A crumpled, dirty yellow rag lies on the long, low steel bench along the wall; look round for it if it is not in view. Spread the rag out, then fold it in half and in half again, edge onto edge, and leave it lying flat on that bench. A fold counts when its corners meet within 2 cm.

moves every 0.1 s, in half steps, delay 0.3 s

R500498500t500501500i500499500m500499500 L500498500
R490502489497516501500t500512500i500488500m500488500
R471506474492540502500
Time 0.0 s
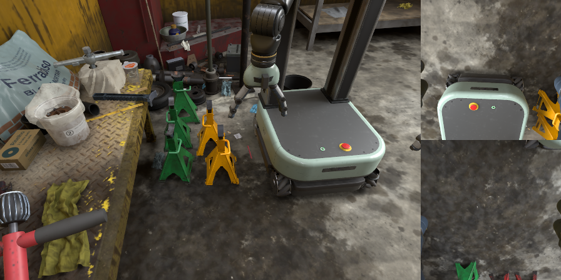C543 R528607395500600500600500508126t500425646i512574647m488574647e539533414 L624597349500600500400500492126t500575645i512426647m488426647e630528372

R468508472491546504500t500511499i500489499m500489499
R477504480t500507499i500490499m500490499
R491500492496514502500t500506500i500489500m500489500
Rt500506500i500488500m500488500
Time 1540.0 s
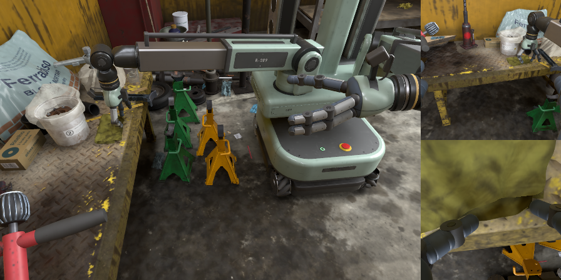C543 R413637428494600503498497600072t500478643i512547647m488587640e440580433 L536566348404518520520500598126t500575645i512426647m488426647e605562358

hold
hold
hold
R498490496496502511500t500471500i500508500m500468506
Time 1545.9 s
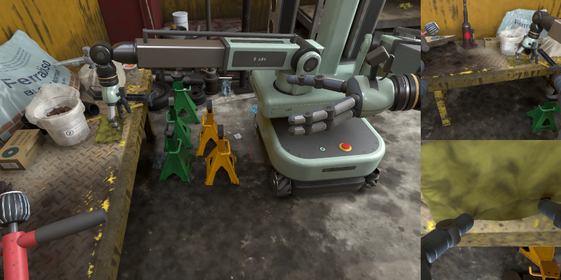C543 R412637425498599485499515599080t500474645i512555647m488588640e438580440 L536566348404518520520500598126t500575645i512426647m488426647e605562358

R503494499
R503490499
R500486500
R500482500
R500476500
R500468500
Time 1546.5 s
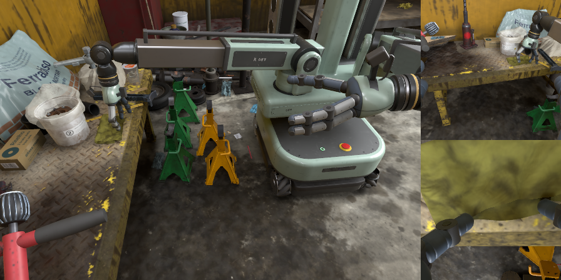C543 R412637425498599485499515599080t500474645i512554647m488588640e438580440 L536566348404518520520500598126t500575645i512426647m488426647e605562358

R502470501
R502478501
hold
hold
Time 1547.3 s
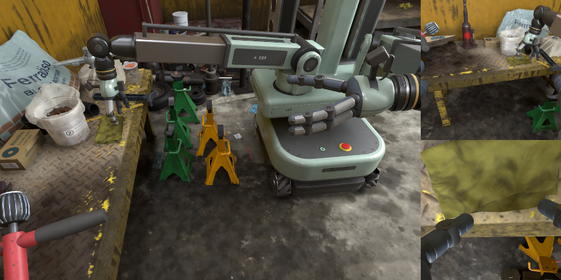C543 R412631425498599485499515599080t500474645i512554647m488588640e438575440 L536566348404518520520500598126t500575645i512426647m488426647e605562358

R490484497506506534500
R490484497505506535500t500488498
R489484496507506536500t500494499
R490484497507506536500t500497499
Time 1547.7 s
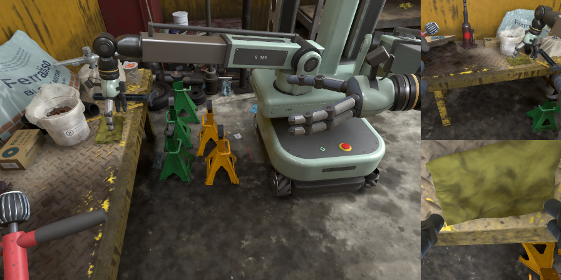C543 R411630425485598488499512599111t500438647i512565647m488568646e443575439 L536566348404518520520500598126t500575645i512426647m488426647e605562358

R490484497505506535500
R495488497504504525500
R497492498
hold
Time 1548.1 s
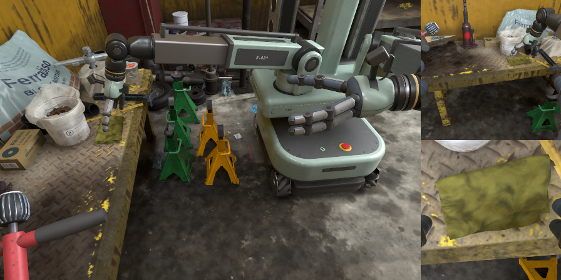C543 R408628424465593492501509600122t500430645i512569647m488569646e452575436 L536566348404518520520500598126t500575645i512426647m488426647e605562358

hold
hold
R514472492t500495500i500505500m500505500
R529448482
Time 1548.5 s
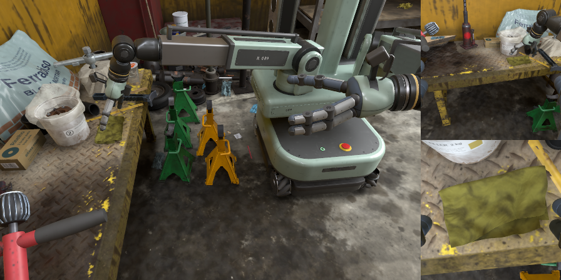C543 R407627424457590494501508600122t500430645i512569647m488569646e457577435 L536566348404518520520500598126t500575645i512426647m488426647e605562358

R542426476
R545422475
R545420475
R543420474
R544418472
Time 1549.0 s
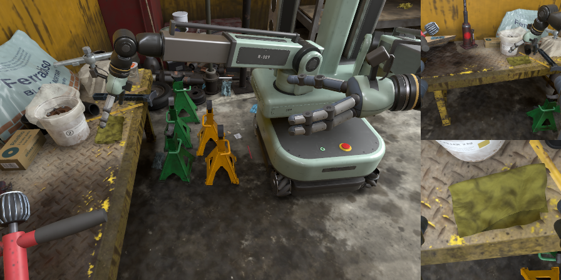C543 R411620422457590494501508600126t500425645i512574647m488574646e460571434 L536566348404518520520500598126t500575645i512426647m488426647e605562358

R543422474
R531444483
hold
R505488496
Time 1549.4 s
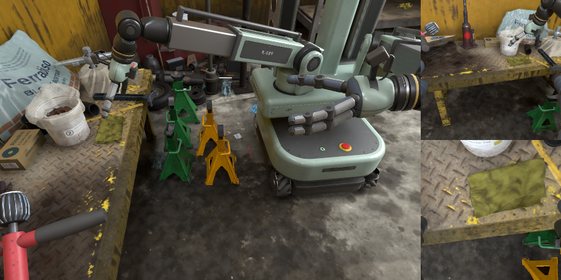C543 R418607418457590494501508600126t500425645i512574647m488574646e466561430 L536566348404518520520500598126t500575645i512426647m488426647e605562358

hold
hold
hold
R502498501
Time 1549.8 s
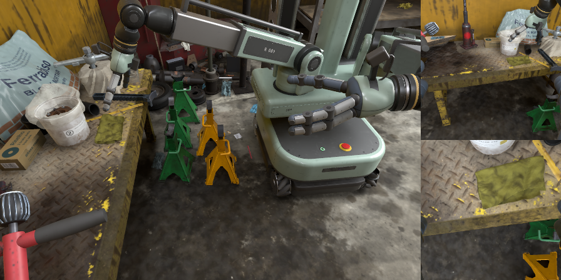C543 R422601415457590494501508600126t500425645i512574647m488574646e469555428 L536566348404518520520500598126t500575645i512426647m488426647e605562358

hold
hold
hold
hold
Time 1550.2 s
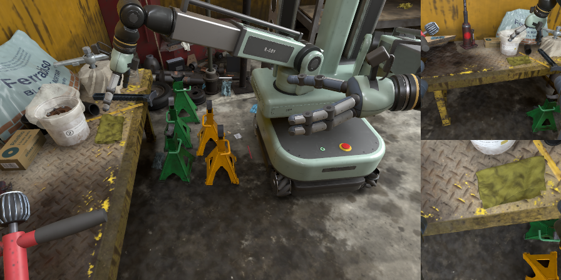C543 R422601415457590494501508600126t500425645i512574647m488574646e469555428 L536566348404518520520500598126t500575645i512426647m488426647e605562358

hold
hold
hold
hold
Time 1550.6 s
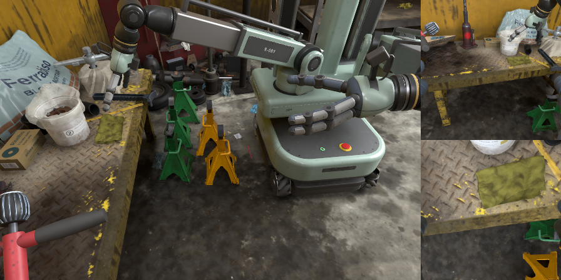C543 R422601415457590494501508600126t500425645i512574647m488574646e469555428 L536566348404518520520500598126t500575645i512426647m488426647e605562358

done
